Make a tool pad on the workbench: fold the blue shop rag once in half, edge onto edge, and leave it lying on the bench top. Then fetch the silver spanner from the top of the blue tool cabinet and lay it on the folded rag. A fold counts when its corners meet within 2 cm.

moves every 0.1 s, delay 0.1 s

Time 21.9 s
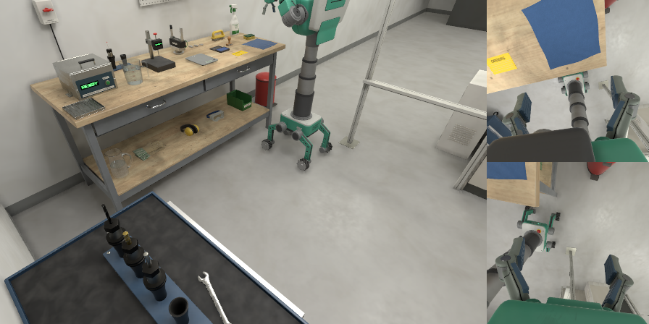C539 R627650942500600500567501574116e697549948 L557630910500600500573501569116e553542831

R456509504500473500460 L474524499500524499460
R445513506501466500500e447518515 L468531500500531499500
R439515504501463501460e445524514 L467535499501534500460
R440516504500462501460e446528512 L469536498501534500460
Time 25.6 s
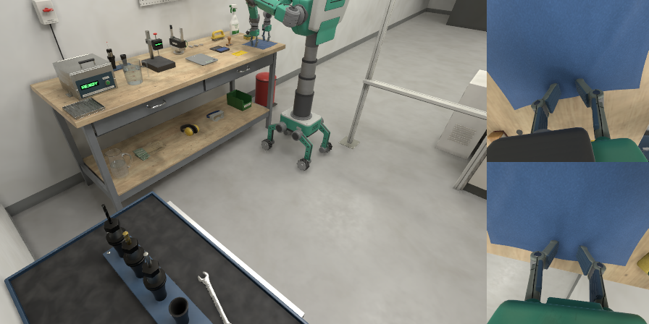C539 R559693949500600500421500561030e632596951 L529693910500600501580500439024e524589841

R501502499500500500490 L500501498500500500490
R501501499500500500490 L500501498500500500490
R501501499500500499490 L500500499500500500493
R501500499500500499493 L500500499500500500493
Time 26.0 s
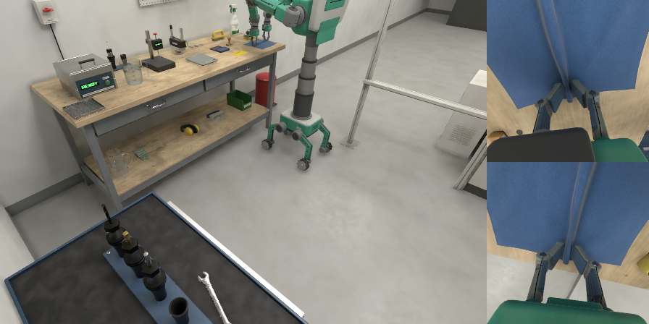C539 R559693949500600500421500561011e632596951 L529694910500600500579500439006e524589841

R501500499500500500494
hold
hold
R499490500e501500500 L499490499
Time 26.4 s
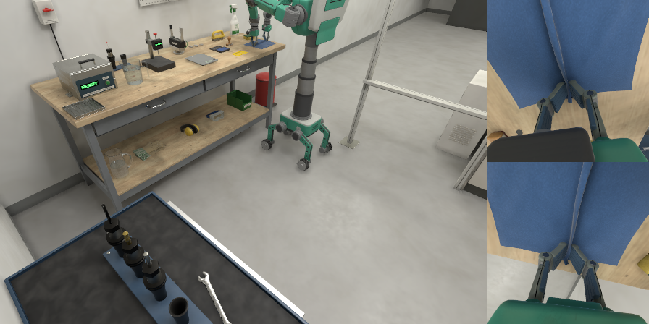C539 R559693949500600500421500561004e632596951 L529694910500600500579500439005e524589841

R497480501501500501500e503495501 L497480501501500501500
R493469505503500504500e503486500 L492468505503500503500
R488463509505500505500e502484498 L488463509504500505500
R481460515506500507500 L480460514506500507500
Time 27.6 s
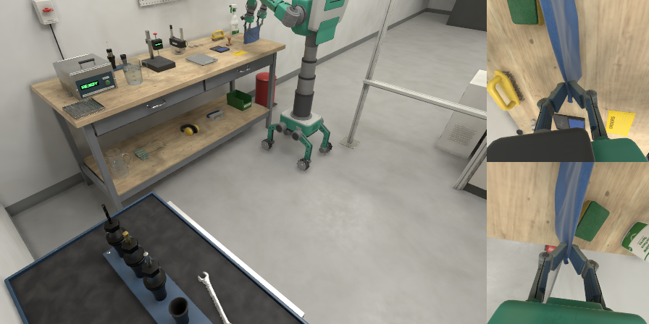C539 R543667962477596518424471558004e634582949 L513667922478596518576529442004e528572838

R529513477505500506500e516485505 L529513477504500506500
R535518473505500507500e513483502 L535518473505500507500
R536521471505500507500e510485500 L536521471506500507500
R537525470506500507500e505493500 L537524470506500507500e546486520
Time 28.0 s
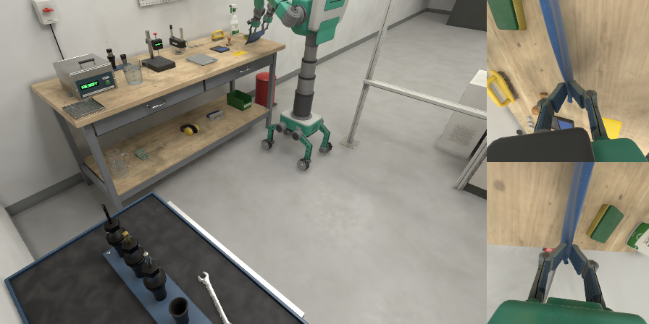C539 R556675951468591525427460555004e641574950 L526675912468591525572541444004e541562841

R537526471506500507500e505505505 L536526469505500507500e527501516
R534525472505500507500e506515510 L534526471505500507500e497516509
R530523475505501507500e506522513 L530523475506499507500e483524507
R524518479505501506500e504523511 L524518479505499506500e485525507
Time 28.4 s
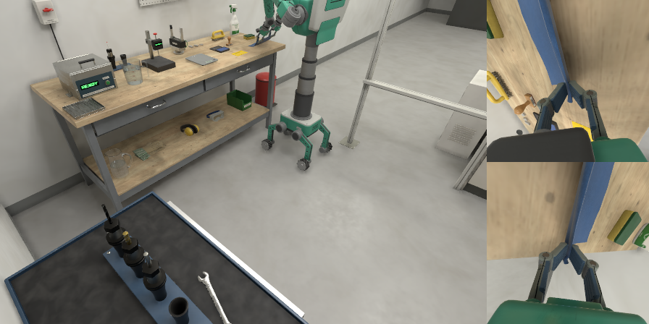C539 R571686940459585532432448552004e643579954 L541686901459585532567552448004e545565846

R520512482504500505500 L520513482504500505500e489523506
R515507486503500504500 L515508487503500504500e494517505
R510504491 L510504491503500502500e499510505
R504502495501500501500
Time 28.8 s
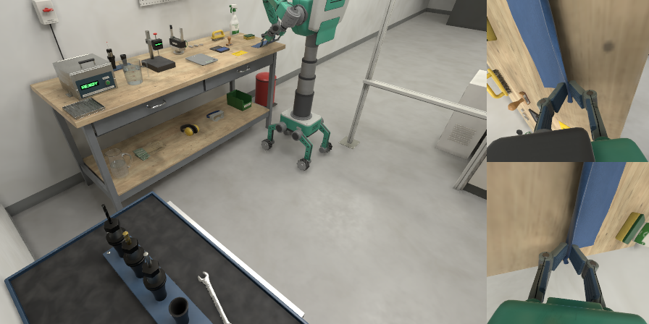C539 R577690935454581535436442550004e644585956 L548690896454581536564558451004e543572848

R501500498 L501500498
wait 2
R500498499
hold
L500499498
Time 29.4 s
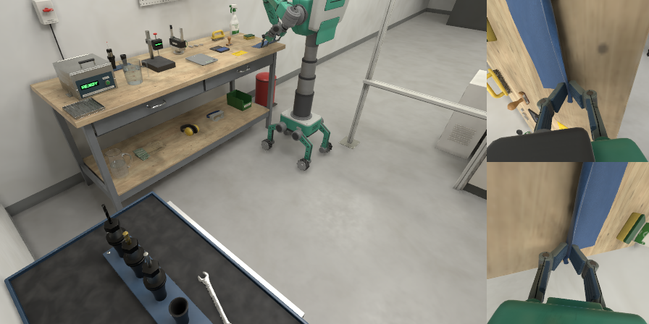C539 R578691935454581536436441549004e644586957 L548691895454581536564559451004e543572849

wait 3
R500498499500500500513 L500499498500500501513
hold
L500499498500500500500
hold
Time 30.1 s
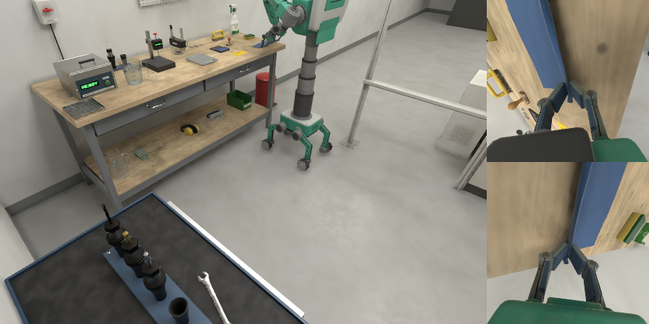C539 R578690935454581535436442550004e644585957 L548691895453581536564559451004e543572849

hold
hold
hold
hold
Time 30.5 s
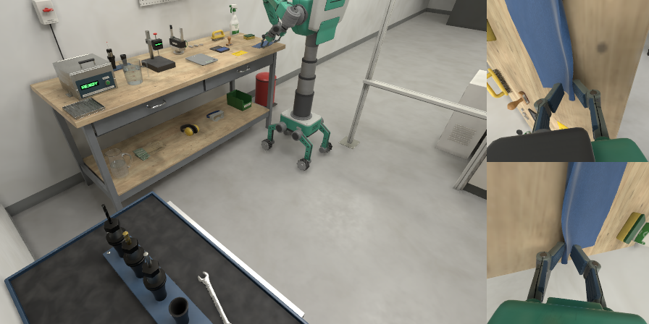C539 R578690935454581536436442550017e644585957 L548691895454581536564559451017e543572849

hold
R502497497 L502491496
R504493495 L507479491
R507488493500500499500 L506462485501496499500
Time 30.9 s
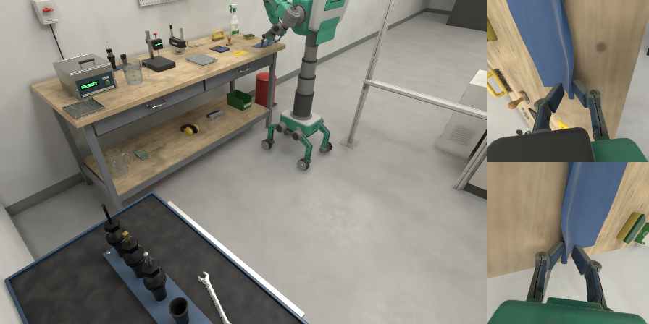C539 R578690934454581535436442550017e645585957 L549687894454581536564559451017e544569847

R509484491499500498500 L502447481502491498500
R509481491498500497500 L494437481504482495500e494454461
R508480491496500495500 L487435482505473492500e490458455
R507480492495500493500 L481436484506467491500e488464453
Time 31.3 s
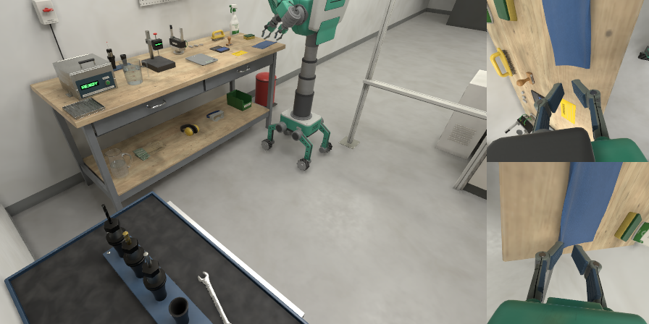C539 R582683931457584533433446551017e647577955 L548663887451582529577556471017e542550832

R507479493494500493500 L478437485506465490500e487470452
R507479494495500493500 L473440483507464490500e484477451
R506479495495500493500 L467443480507464490500e482483451
R504479495495500492500 L460450476506465490500e480490452
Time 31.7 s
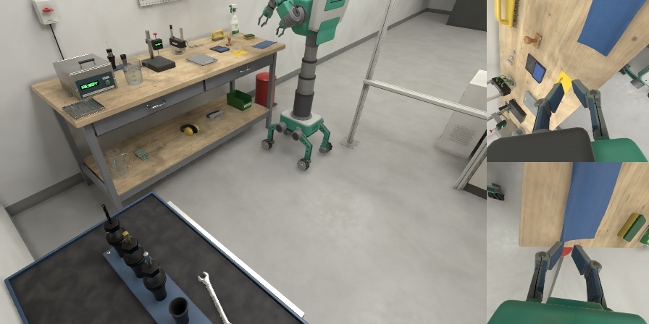C539 R585675929466590526428457555017e651566952 L537639880453587513587545519017e537539811

R503478496494500492500 L454457473506465490500e479495454
R503478496494500493500 L449467470506465491500e478501457
R504478495495500493500 L445475468506465491500e478506460
R506479494495500493500 L444483466506465491500e478511463
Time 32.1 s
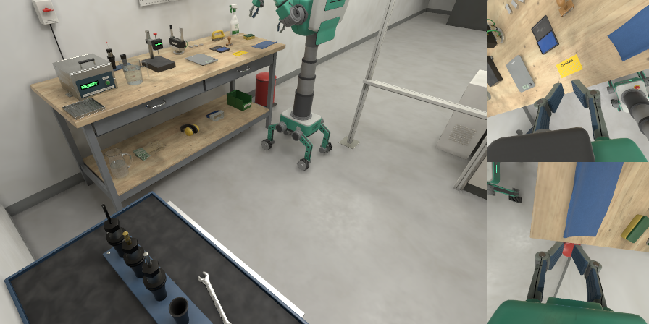C539 R586666928476595519424469558017e655558949 L516624868463593500572529563017e528538791

R507479493495500493500 L442488466507465491500e479513467
R509480492495500493500 L442492466507465491500e480515471
R510481490494500493500 L443493467506465491500e482516475
R511482490494500493500 L443492467506465491500e483517479
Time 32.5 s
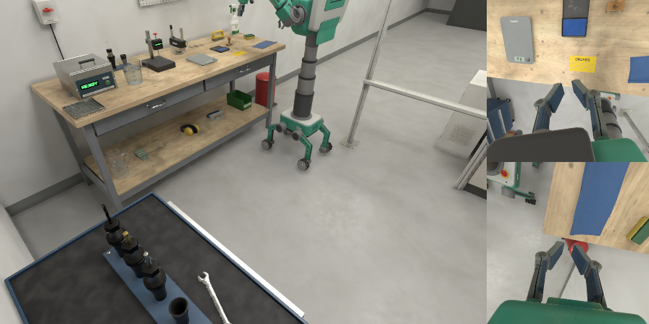C539 R590658925485598511422482560017e660555949 L492621853478597494534513593017e520544776

R512483490495500493500 L443492467506466491500e484518482
R513485490495500493500 L444492467506466492500e485518486
R514486489494500493500 L445493468506466492500e485519491
R512487490495500494500 L453493473505471493500e487516497
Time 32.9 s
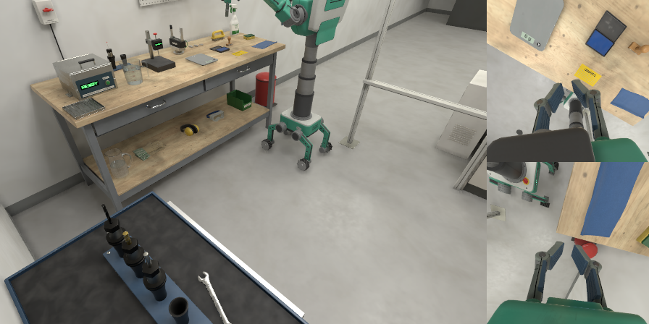C539 R594651920495600504421494560017e664554949 L468618840495600497486502599017e514551768

R510491493497500495500 L466494480503479495500e490513501
R507495496498500497500 L482495489502488498500e494508503
Le498503504
hold
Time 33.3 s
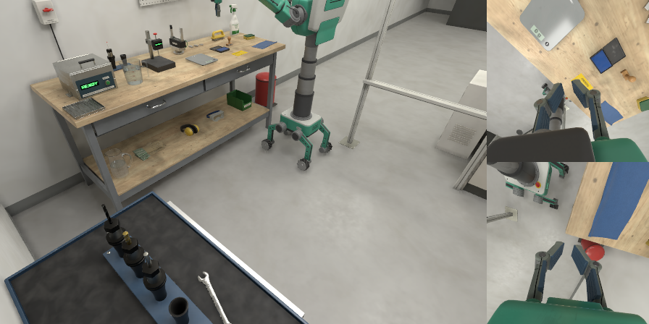C539 R597649918500600500420500561017e665554950 L457617833501600500465500594017e511555767

hold
hold
L502499500500500500500
hold
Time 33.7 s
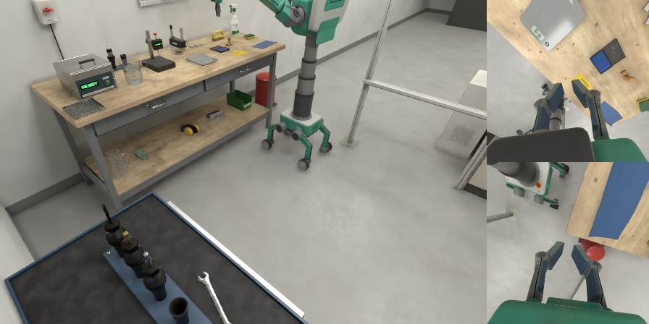C539 R597649918500600500420500561017e665554950 L458617834500600500466500594017e512554768

R502499500
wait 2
R502499500
B500501500
B500504502
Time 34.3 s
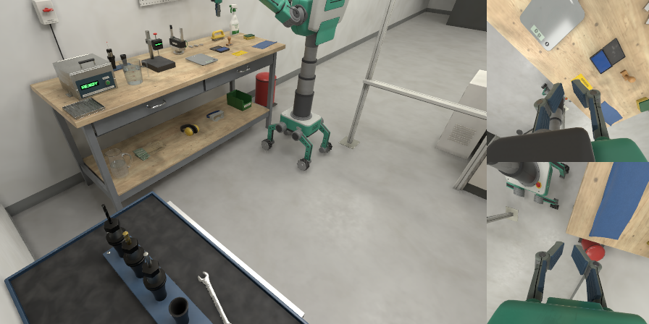C539 R597649918500600500420500561017e665554950 L458617834500600500465500594017e511555767

B499507503
B499511505
B498515507
L499499497 B498520509
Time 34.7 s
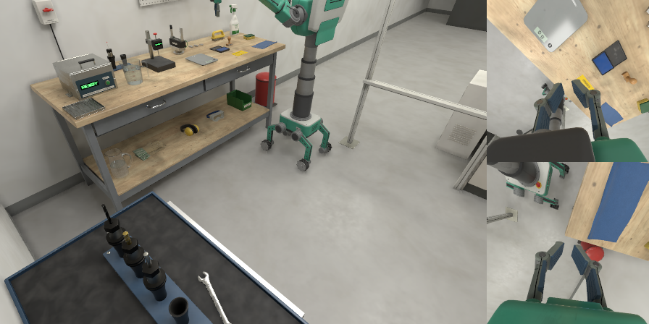C539 R594650915500600500420500559017e660554946 L456617829500600500464500593017e510555762

B498523510
B497526511
B496529513
B496533515
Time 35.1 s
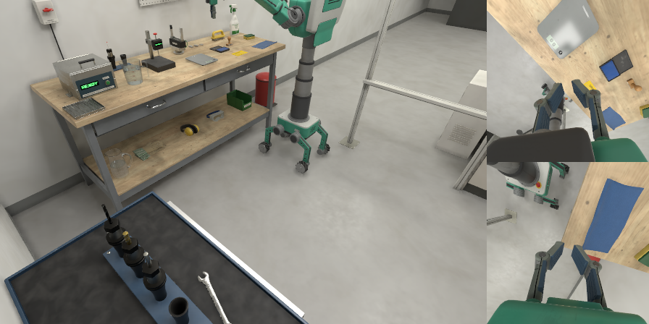C539 R584650905500600500418500557017e650554938 L448617813500600500461500592017e505555749

B496537517
B496540518
B495543520
B495546521
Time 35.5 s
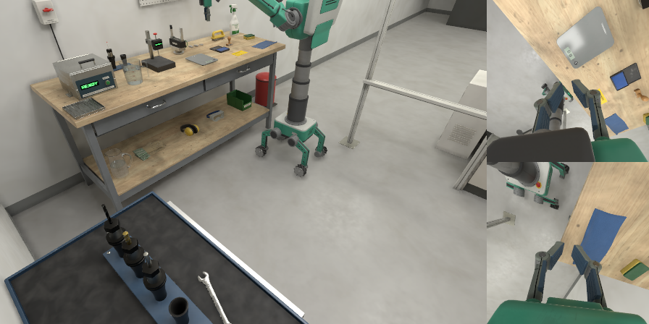C539 R569650889500600500415500552017e633554926 L439617790500600500456500590017e499555729

B494550522
B494553524
B493555525
B493558526
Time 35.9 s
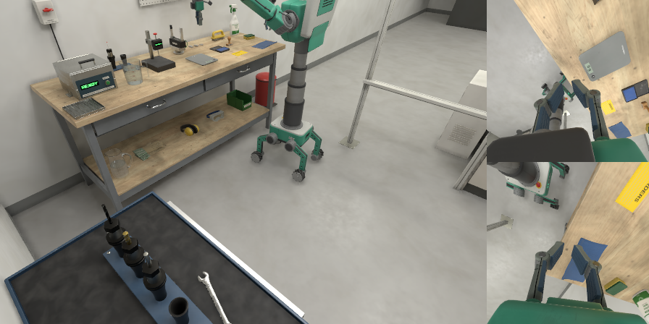C539 R552649866500600500411500546017e613554908 L429617759500600500450500587017e493555702

B493561527
B492563528
B492564530
B492567531
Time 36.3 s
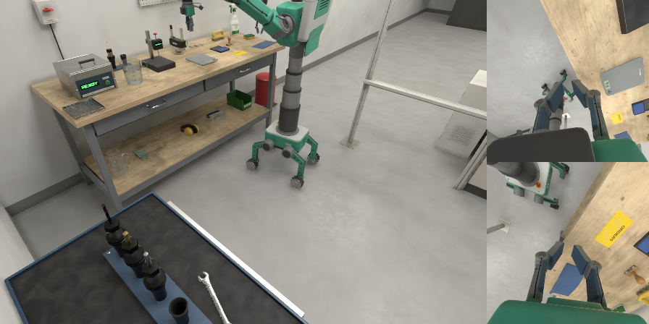C539 R533650837500600500408500539017e591554884 L419617721500600500443500582017e487555669

B491569531
B491571532
B491572533
B491574533
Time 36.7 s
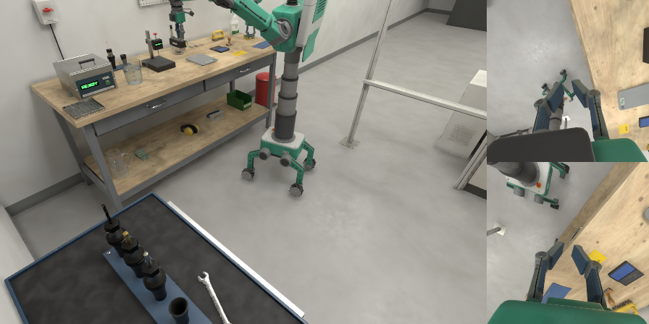C539 R514649803500600500405500530017e567554855 L412617676500600500436500577017e485555632

B490575534
B490575534
B490576535
B490578535
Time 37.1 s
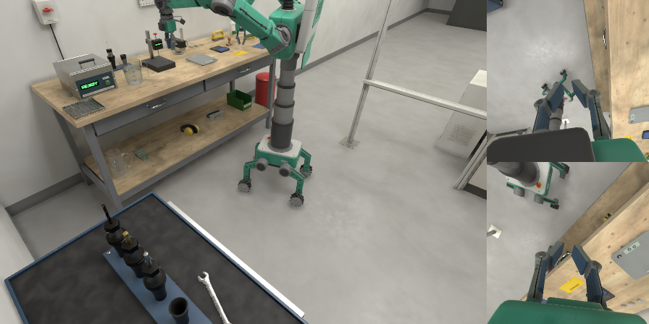C539 R498649765500600500402500520017e546554822 L409617628500600500428500570017e486555591

B490578535
B490578535
B490578536
B490579536
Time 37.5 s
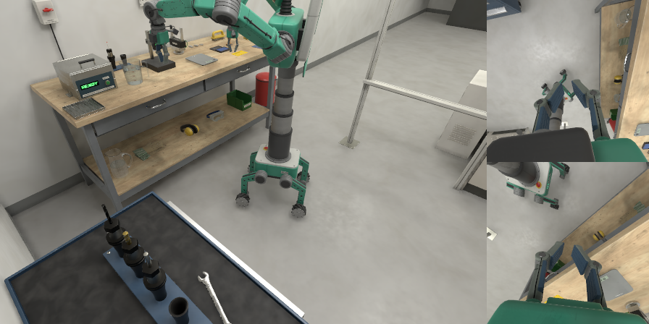C539 R485649723500600500401500510017e527554785 L411617578500600500421500562017e492555550

B489578535
B489578535
B490577535
B491577535
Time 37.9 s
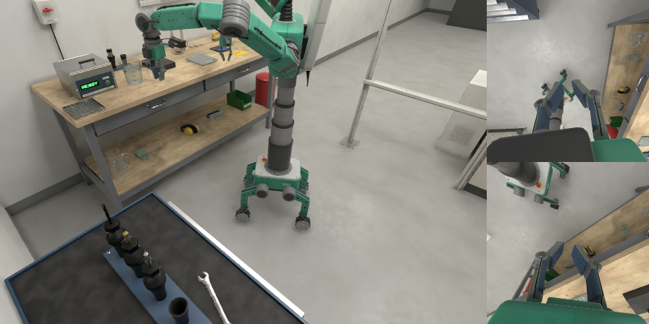C539 R477649681500600500400500500017e512554747 L418617529500600500416500553017e501555509

B490575534
B490574534
B491573533
B491571532
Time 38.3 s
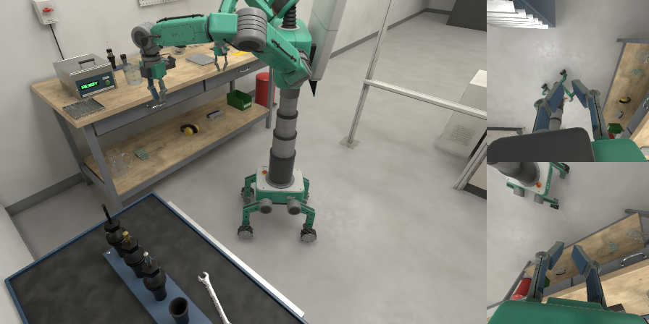C539 R474649640500600500401500490017e502554709 L430617483500600500411500545017e515555471

B491570532
R501499502 B491568531
B492566530
B492563529
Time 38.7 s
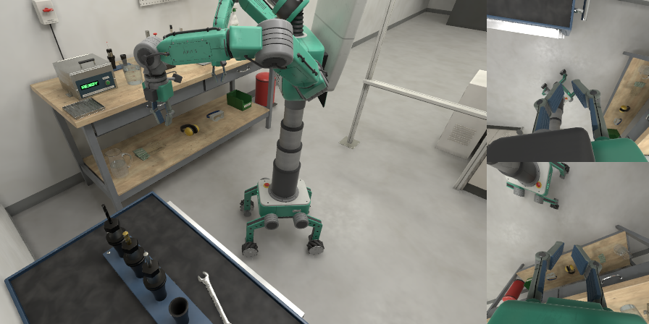C539 R474649602500600500402500481017e496554674 L445617441500600500407500536017e530555438

B493561528
B493559526
B493557525
B493554524
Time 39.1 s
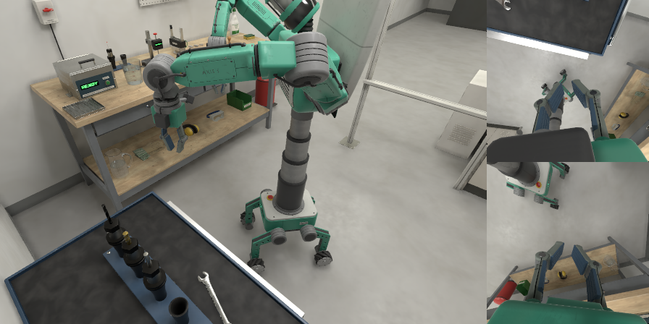C539 R477649569500600500404500473017e493554643 L460617407500600500404500529017e546554410

B494551523
B495547522
B495544521
B495541519
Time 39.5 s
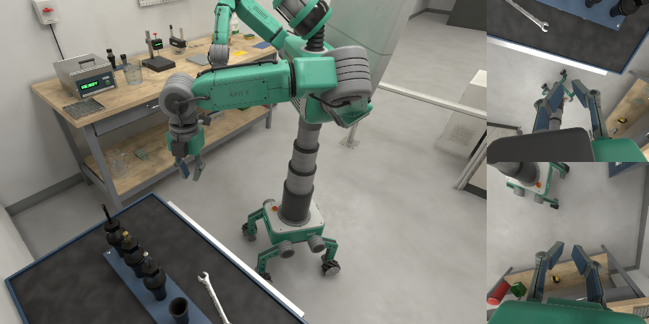C539 R481649543500600500406500467017e492554617 L475617380500600500403500523017e560554389

B495538517
B496535516
B497532514
B497528512
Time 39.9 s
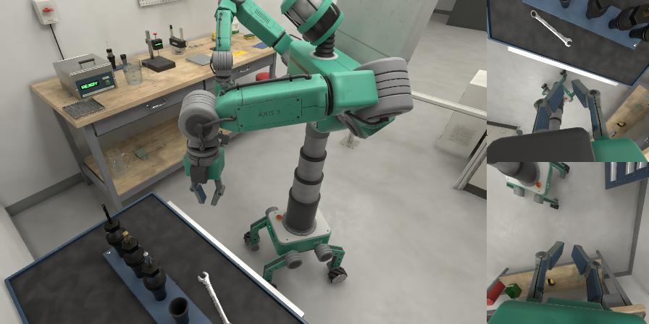C539 R486649524500600500407500462017e493554599 L488617361500600500402500518017e572554374

B497524511
B498521510
B498517508
B499513506
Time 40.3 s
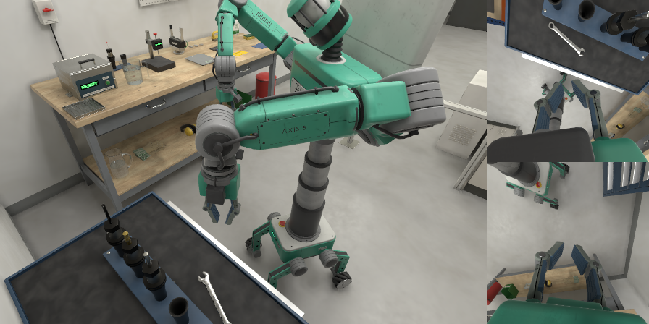C539 R489649512500600500408500460017e494554588 L495617349500600500401500515017e579554365

B499509504
B500505502
hold
hold
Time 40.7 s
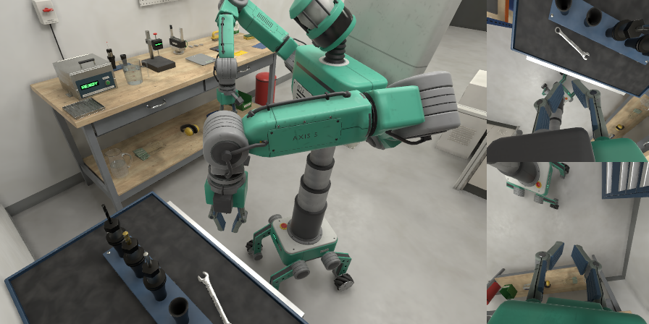C539 R489649509500600500409500459017e494555585 L497617346500600500401500514017e581554362

hold
hold
hold
L497505494500496500521
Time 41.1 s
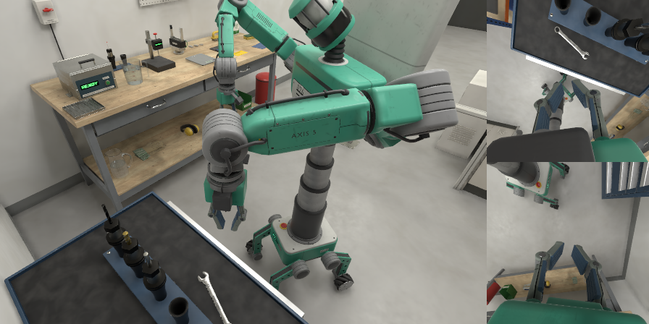C539 R489649510500600500409500459017e494554584 L497617347500600500401500515017e581554362

L491513488500491500500
L486526484500486500500
L485536483500482500500
L488543485499480501500
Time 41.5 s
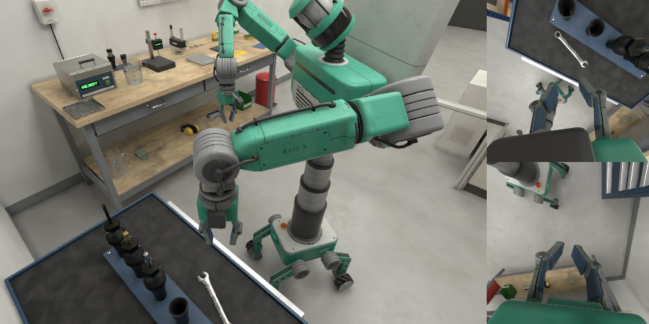C539 R489649509500600500409500459017e494554584 L492628340501600501400501496038e573559362

L492545490499480501500e481522496
L496546494499480501500e484522495
L498547496500479501500e484521497
L498548499500480501500e484520499
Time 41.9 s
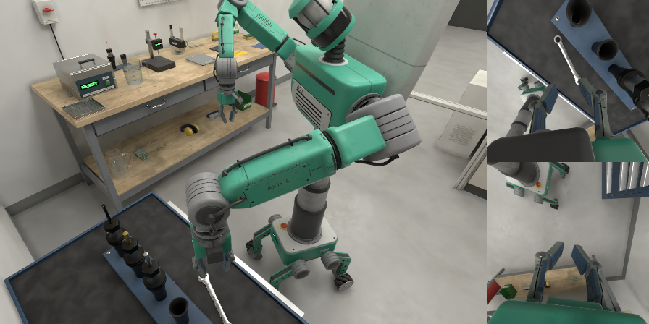C539 R489649509500600500409500459017e494554584 L489648336500600500406500467038e567567361

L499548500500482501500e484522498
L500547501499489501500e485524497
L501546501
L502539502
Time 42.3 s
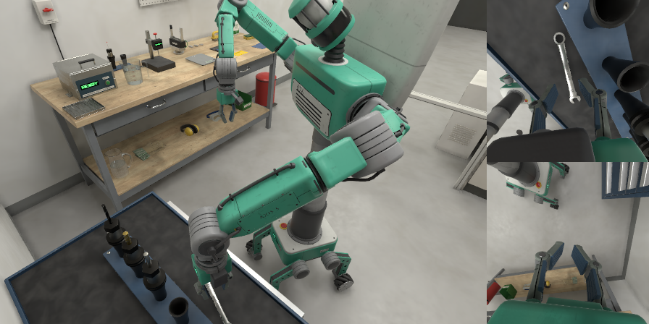C539 R489649509500600500409500459017e494554584 L488669336500600500413500451038e561576360

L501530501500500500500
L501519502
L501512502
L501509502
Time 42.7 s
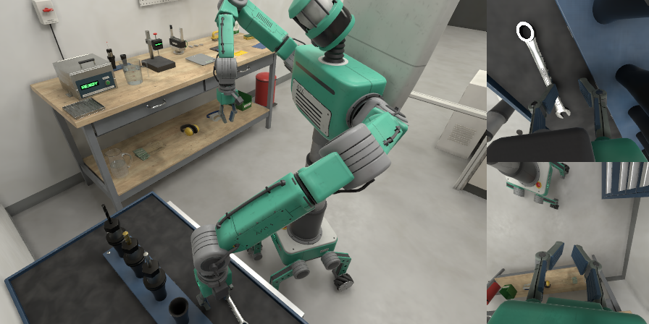C539 R489649509500600500409500459017e494554584 L489677336501600500413500451038e559581360

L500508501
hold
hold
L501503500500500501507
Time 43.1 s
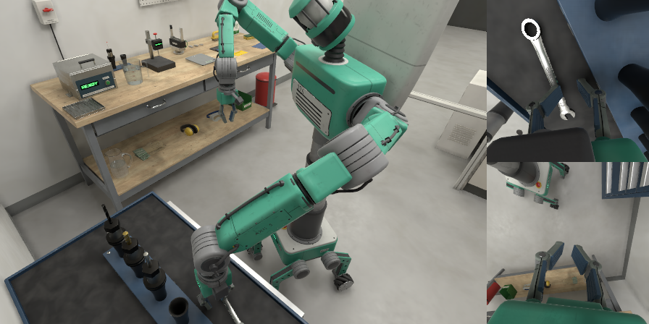C539 R489649509500600500409500459017e494554584 L488679336500600500413500451034e558581360

L502502500
L502496500
L504488500
L509477500500498500500
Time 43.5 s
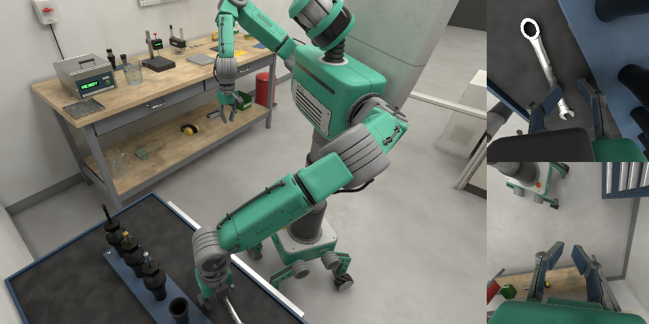C539 R489650509500600500409500459017e494554584 L489677336500600500413500451035e559580359

L515470501500496500500e516483496
L517475501500496500500
L515485501500497500500
L508494501
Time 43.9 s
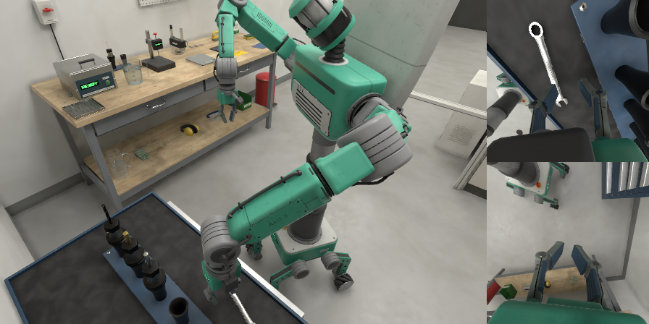C539 R489649509500600500409500459017e494554584 L495669335499600500415499447039e567573358

L503497502500499499500
hold
hold
L501498501
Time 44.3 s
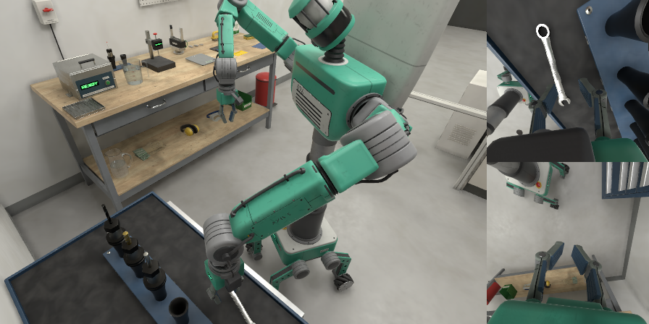C539 R489649509500600500409500459017e494554584 L495668336500600500416500446039e567572358

hold
L508505501
L521517502500501500500
L524524502500502500500
L515524501
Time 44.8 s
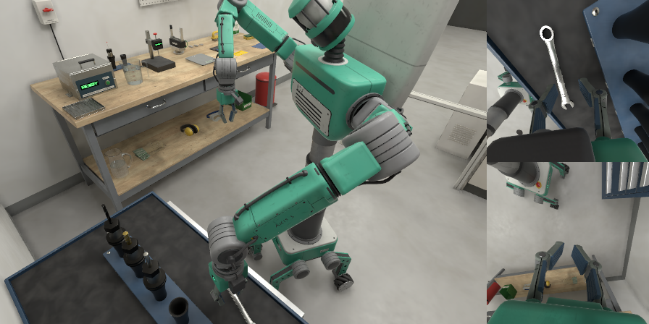C539 R489649509500600500409500459017e494554584 L500674336500600500415500447039e570573356

L505517501
L501508501
L500503502500500501497
L500503502500500500496
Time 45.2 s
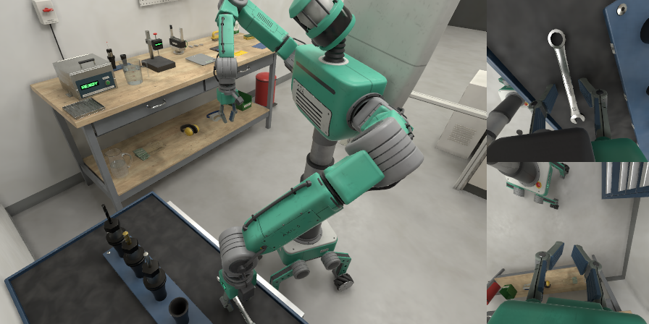C539 R489649509500600500409500459017e494554584 L502679336500600500415500447039e569575355

L500503502500500500509
hold
hold
hold
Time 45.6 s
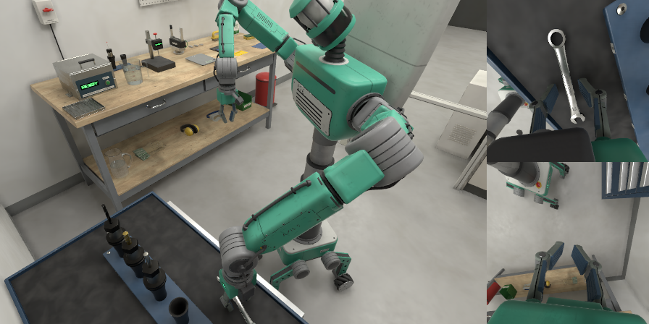C539 R489649509500600500409500459017e494554584 L502679336500600500415500447037e569575356

hold
hold
hold
L500501501500500500490e500506498
L500500501500500500490
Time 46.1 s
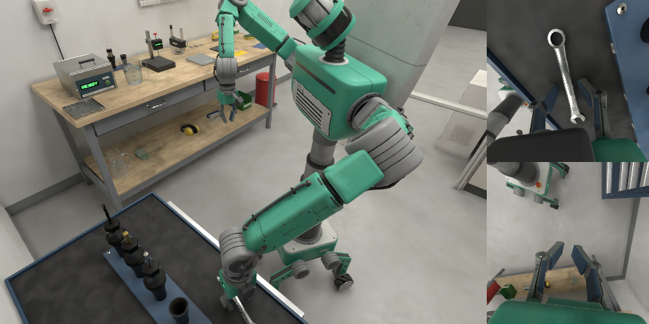C539 R489649509500600500409500459017e494554584 L502679336500600500415500447038e569575355

L500500501500500501490
hold
L501500502
L501500501500500500490
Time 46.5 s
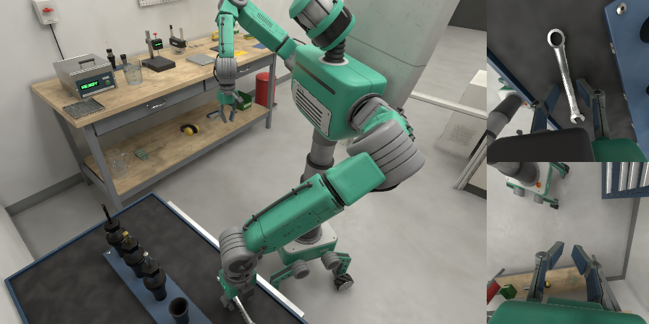C539 R489649509500600500409500459017e494554584 L502679336500600500415500447030e570575355

L500500501500500500471
hold
hold
L501488502
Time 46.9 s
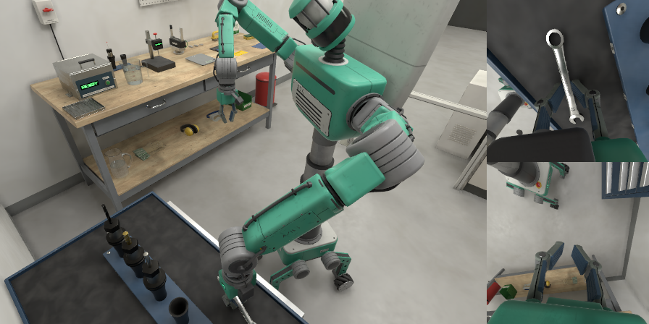C539 R489649509500600500409500459017e494554584 L502679336500600500415500447014e570576355

L502476503
L504459505
L510450509e519476503
L518450517
